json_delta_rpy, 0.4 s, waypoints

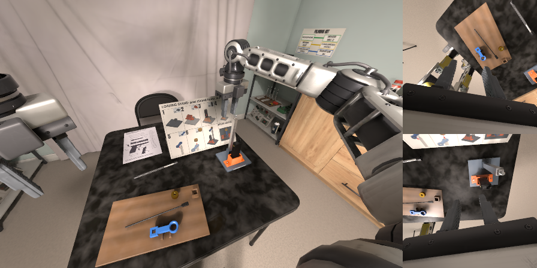R 526 -306 1021, 1 0 -100, 17 -99 0, 36. L 333 142 1089, 0 0 -100, 57 -82 0, 50. Base. Camera 120 -32 1281, 74 -29 -61, -36 -93 0

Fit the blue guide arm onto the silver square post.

{"right": {"position": {"x": -77.6, "y": 128.2, "z": -7.8}, "rotation": {"roll": 0.0, "pitch": 0.5, "yaw": 21.5}}, "left": {"position": {"x": 0.2, "y": 0.0, "z": -0.3}}, "base": {"forward": -0.1, "left": -0.1, "turn_left": 0.0}}
